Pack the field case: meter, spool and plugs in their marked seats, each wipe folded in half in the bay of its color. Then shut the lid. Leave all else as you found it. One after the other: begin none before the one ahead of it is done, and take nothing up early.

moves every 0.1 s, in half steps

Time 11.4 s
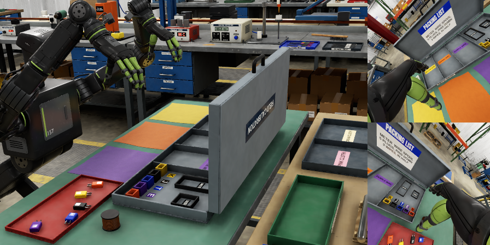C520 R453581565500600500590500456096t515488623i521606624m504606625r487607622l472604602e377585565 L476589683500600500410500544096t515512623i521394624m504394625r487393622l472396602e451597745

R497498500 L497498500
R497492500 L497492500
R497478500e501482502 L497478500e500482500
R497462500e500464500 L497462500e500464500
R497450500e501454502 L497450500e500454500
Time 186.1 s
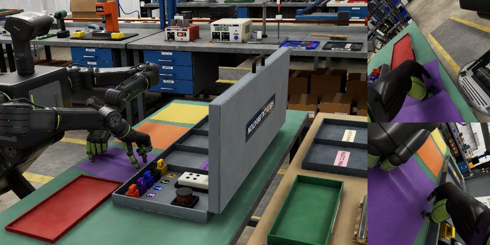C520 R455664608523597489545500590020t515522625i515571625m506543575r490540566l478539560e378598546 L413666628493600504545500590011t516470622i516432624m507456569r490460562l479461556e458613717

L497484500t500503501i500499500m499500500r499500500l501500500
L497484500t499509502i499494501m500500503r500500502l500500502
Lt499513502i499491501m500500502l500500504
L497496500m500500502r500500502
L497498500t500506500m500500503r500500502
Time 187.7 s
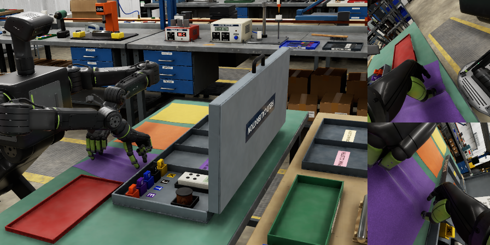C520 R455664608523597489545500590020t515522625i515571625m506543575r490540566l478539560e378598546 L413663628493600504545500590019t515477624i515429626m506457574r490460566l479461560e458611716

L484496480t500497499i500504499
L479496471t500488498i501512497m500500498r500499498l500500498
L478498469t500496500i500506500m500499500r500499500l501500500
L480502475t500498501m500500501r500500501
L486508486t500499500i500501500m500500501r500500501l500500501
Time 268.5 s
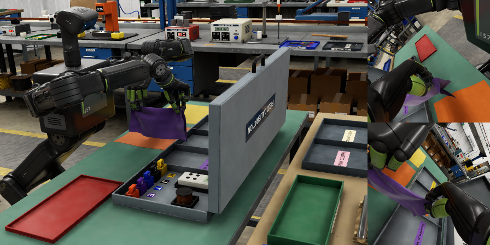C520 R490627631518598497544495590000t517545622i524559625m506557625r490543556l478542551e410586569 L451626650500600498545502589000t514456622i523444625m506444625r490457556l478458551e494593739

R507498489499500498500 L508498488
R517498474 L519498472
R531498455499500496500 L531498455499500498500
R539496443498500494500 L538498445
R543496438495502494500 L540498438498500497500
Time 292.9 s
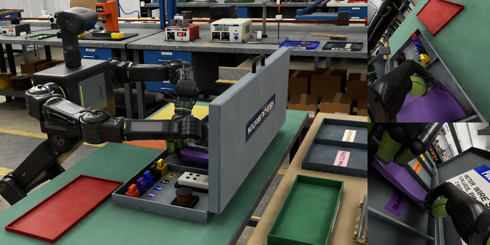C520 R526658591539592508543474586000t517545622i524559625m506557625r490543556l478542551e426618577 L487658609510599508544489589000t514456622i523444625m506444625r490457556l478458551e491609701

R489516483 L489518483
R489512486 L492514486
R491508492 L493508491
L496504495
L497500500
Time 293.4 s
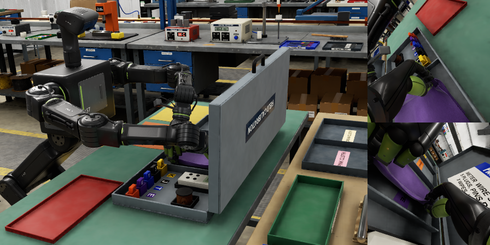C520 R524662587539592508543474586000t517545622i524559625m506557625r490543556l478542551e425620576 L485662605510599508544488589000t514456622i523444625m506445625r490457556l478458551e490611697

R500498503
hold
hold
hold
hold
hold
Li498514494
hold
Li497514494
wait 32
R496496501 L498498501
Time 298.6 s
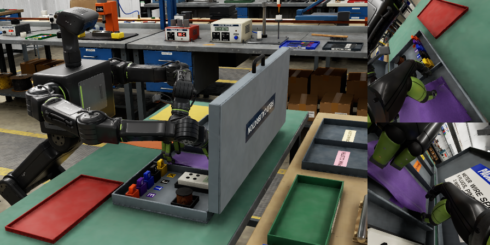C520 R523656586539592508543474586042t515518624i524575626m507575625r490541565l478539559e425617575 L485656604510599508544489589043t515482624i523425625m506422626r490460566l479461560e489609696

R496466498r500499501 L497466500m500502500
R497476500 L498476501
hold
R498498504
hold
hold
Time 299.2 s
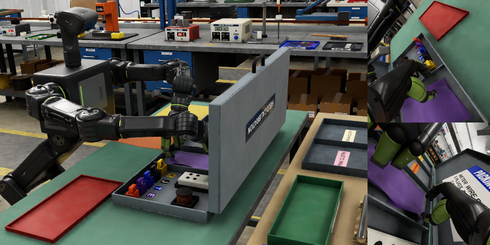C520 R523653585539592508543474586042t515518624i524575626m507575625r490540566l478539559e424615575 L484653604510599508544489589042t515482624i523425625m506424625r490460566l479461560e489607695

R489492512t500499500i500501500m500502500 L488492514t500501500i500499500m500499500
R479484525t500496500i500504500m500504500 L477484529t500504500i500496500m500496500e510484523
R467474539m500504500 L467476542
R459470548498500501500t500495500i500505500m500505500e457478465 L457472552t500505500i500495500m500495500
R454474552t500496500 L452472556t500504500
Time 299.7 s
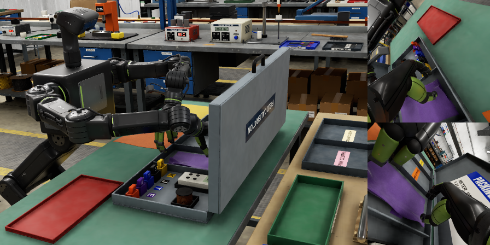C520 R517649592539592508543475587050t515514624i524579626m507580625r490540566l478539559e416613568 L478649611510599508544489589050t515486624i523421625m506420625r490460566l479461560e492603703

R454480554498500504500t500496500i500504500m500504500 L454478557500500503500t500504500i500496500m500497500
R455488556498500507500m500502500 L454488557498500504500
R455492556495498509500t501498500i500502500m500502500 L452494559497500505500t500502500i500497500m500498500
R454500557494498512500 L450500560495500507500
R454502557494498512500t500498500i500502500m500502500 L449506561495500507500t500502500i500498500m500498500e508502552
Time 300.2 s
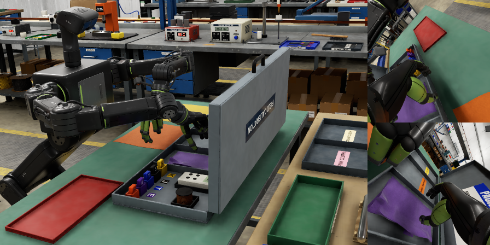C520 R505646606532595504544481588058t515510624i524583626m507583625r490540566l478539559e409606563 L465646626507600505544493589058t515490624i523416625m506417625r490460566l479461560e495601717

R452504556494498512500t500498500 L448508559495500507500m500498500e507502551
R452504556493498513500t500497500i500503500m500503500 L448506559495500507500t500503500i500498500m500497500e506506549
R454504557493498513500 L449504558495500509500m500498500e503508549
R455506556493498513500 L451508557496500508500i500498500
R462504545495500509500 L459504548497500505500
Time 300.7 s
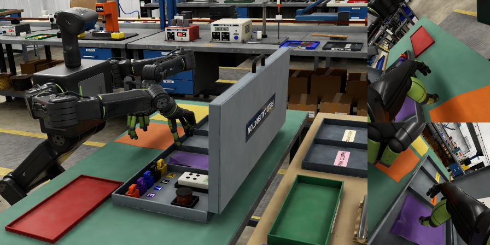C520 R492648621521598499545492589064t515507624i524586626m507587625r490540566l478539559e408600564 L451648642501600500544500590064t515493624i523414625m506414625r490460566l479461560e496602730

R472500532495500507500 L471500534495500504500
R485500517 L482500516
R495498507 L494500505
hold
hold
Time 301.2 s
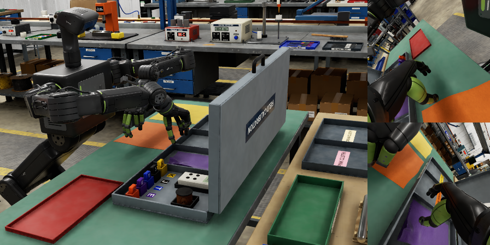C520 R488649625518598496545495589064t515507624i524587626m507587625r490540566l478539559e408597564 L447649646499600497544503590064t515493624i523413625m506414625r490460566l479461560e496603734

hold
hold
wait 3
B498503500
B493512500
B486525500
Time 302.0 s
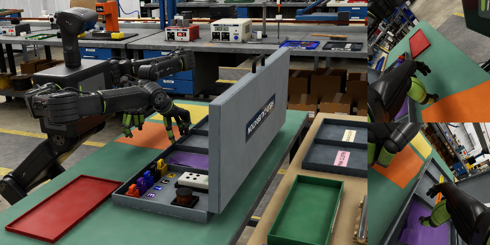C520 R488649626518598497545494589064t515507624i524586626m507587625r490540566l478539559e408597566 L447649647499600498544502590064t515493624i523413625m506414625r490460566l479461560e496603736

L497498510 B480537499
B475545499
B471551499
B470552500
B472549499
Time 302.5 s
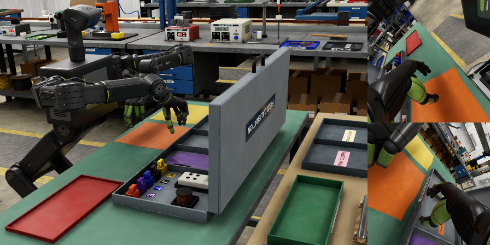C520 R486649655518598496545495589064t515507624i524587626m507587625r490540566l478539559e406597594 L445649676499600498544503590064t515493624i523413625m506414625r490460566l479461560e495603763

B476543499
B480535500
B487524500
B494511500
hold
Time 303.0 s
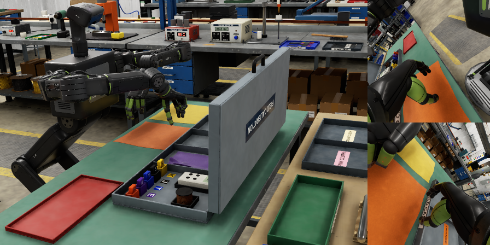C520 R486648674518598496545496589064t515507624i524587626m507587625r490540566l478539559e405597612 L444649695499600497545503589064t515493624i523413625m506414625r490460566l479461560e494603781

hold
hold
hold
hold
hold
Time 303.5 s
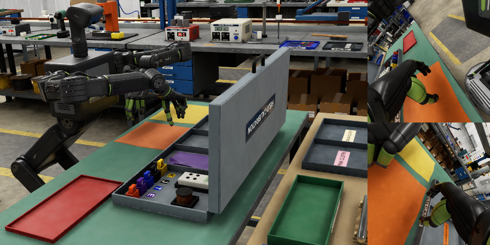C520 R486649673518598496545495589064t515507624i524587626m507587625r490540566l478539559e405597612 L444649693499600498545502590064t515493624i523413625m506414625r490460566l479461560e494603781

hold
hold
R498512501 L497512502
R497526502 L497528505
R497544502498500501500 L498544507
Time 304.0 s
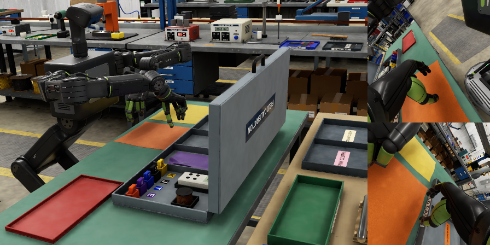C520 R485652673518598496545495589064t515507624i524587626m507587625r490540566l478539559e405598612 L444652694499600498545502590064t515493624i523413625m506414625r490460566l479461560e494605781

R496556501 L499554508
R496554501498498501500 L498552507
R497544502 L497544505
R497532502500500500500 L498532504
R497522502 L500522503
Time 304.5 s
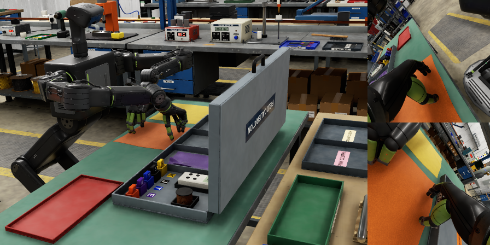C520 R485665673517598496545496589064t515507624i524587626m507587625r490540566l478539559e407604612 L444664695499600498545502589064t515493624i523413625m506414625r490460566l479461560e494613782

R498512501 L498512501
R500508500 L498506501
L498506501
Lt501500500
hold
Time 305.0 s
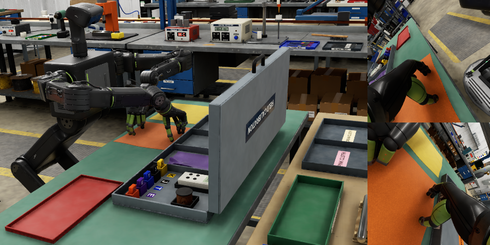C520 R485666673517598495545496589065t515507624i524587626m507587625r490540566l478539559e407605612 L444666695500600498545502589065t514494624i523413625m506414625r490460566l479461560e494614782

hold
Rt500505501i500496500m500495500 Lt501494500i500505500m500505500
Lt501488500m500505499r500500499l500500499
Rt500505500i500496500 Lt502476498i500511500m500511498r500500497l501500497
Ri500500499m500499500 Lt503467495i499514499m500514497
Rt500513499i500496500m500496499r500501498l501500499 Lt502471496m500510499r500500497
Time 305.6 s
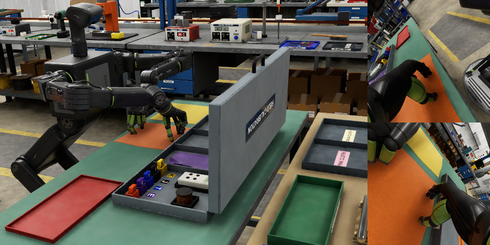C520 R485666673517598495545497589060t515507624i524582626m507582625r490540566l478539559e407604612 L444666695500600498544501590052t514488624i523421625m506422624r490460564l479461558e494613782

Rt501523498i499492499m499491498r500500497l501500497 Lt502482497i500508499m500507500r500500497l501500497
Rt501524497i499491499m499491498r500500497 Lt499519503i501494500m500492502r500500502l500500503
Rt500502500i500502500m500503501r500500502l500500502 Lt499524504i501489501m500489502r500500502
Rt500493501r500500502l500500502 Li501487501
Rt500488501 Lt499519502i500490501r500500502
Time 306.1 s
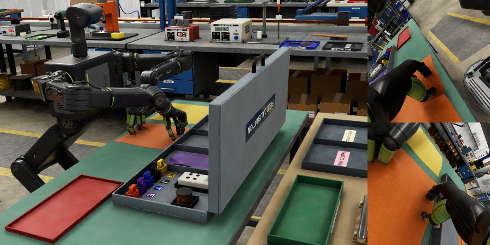C520 R485666673517598495545496589045t515519624i523579625m506579625r490540565l479539559e407605612 L444666694499600497545503589041t516475623i524418626m506420625r490460564l479461559e494614782

Rt501489501r500500501l500500501 Lt499519501i500498500m500498500
Rt501489501m500501500 L501506504t499520501i500503500m500499500
Rt501488501 Lt499520500
Rt501488501 Lt499520500
Rt501497501i500495500m500495500 Lt499506501i500505500m500505500
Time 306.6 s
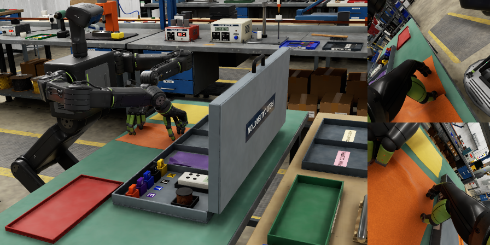C520 R485666673518598496545496589051t514516624i523581625m506581625r490540566l479539560e407605612 L444666695499600497545503589051t515484624i524418626m506419625r490460566l479461560e494614782

Rt501505500i500497500m500497500l500500499 Lt500500501i500505500
Rt502516497i500493499m500493498r500500497l500500497 Li500505500
Rt503526494i499489498m500489497 Lt500498500m500502500
Rt502523495r500500497l501500497 Lt501492499i499506499m500505499r500499499l500500499
Rt501491502i501503501m500503502r500500502l500500502 Lt501482497i499510498m500509498r500500497l500500497
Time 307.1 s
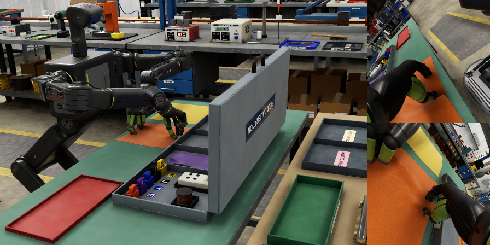C520 R485666673517598496545496589019t516536621i523570624m506569623r490540563l479539557e407605612 L444666695500600498545502589044t515484624i524424626m506425625r490460566l479461560e494614782

Rt499479504i501507502r500500502l500500502 Lt501480496i499511498m500510497
Rt499482503i501509502 Lt501485498i500506499m500506499r500500497l501500497
Rt499486502i501506501m500502500r500500501l500500501 Lt501493499r500500497l501499497
Rt500488501i501504500 Lt500501501i500500501m500500502r500500497
Rt500487501 Lt500503501r500500497l500500498
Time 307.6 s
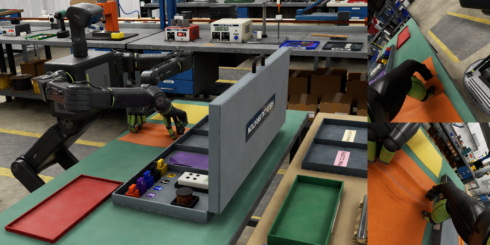C520 R485666673518598496545496589039t515524624i524578626m506576625r490540566l479539559e407605612 L444666695499600498544502590022t516471622i523434624m506434624r490460561l479460555e494614782

Rt500487501i500501500 Lr500499498l500499498
Rt500496501i499495500m500495500 Lt500503501l500499499
Rt501501501 Lt500504501i501498501m500499500r499499501l500500501
Rt501503501i500489500m500490500 Lt499501502i501500501m500501501r499500507l500501506
Ri500494500m500495500 Lt500496500i500501500m500503499r500500506l500501505
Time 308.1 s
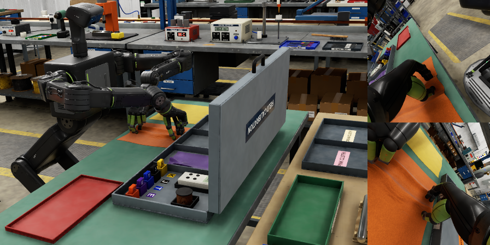C520 R485666673517598496545496589036t515522624i524574626m506572625r490540566l479539559e407605612 L444666695499600497545503589022t516471623i523435624m506434625r490459560l479460554e494614782

Rt500503500i500494500m500495500 Lt501485496i499506498m500508497r500500501l500500501
Rt500504500i500495500 Lt502480493i499509497m499511496r500500497l501500497
Rt500510500i500493500m500495500 Lt502479493i499509498r500500497
Rt500505500i500493499m500495500 Lt502484494i499509498m500508498r500500497l501499498
Rt501506500i499491499m500495500 Lt502486495i499509498m500507498r500500497l500500498
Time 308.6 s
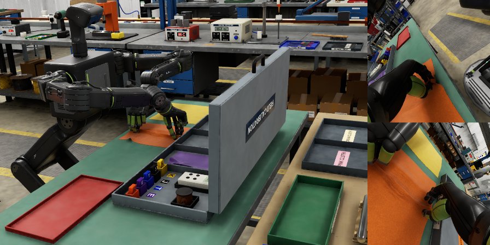C520 R485666673518598496545495589021t514529625i524568626m506563625r490540566l479539559e407605612 L444666695499600497545503589000t516456619i523442623m506443622r490460561l479460555e494614782

Rt501505500i499491499m500495500 Lt502487495i499509497m500508497l500500498
Rm500495500 Lt502486494i499511497m499509497r500499497l500500498
Rt500506500i500490499m500495500 Lt502485493i498512496m499510496l500499498
Rt500506500i500489499m500495500 Lr500499498
Rt500506500i499488499m500495500 Lt502484493i498512496m500511496r500499498l500499499
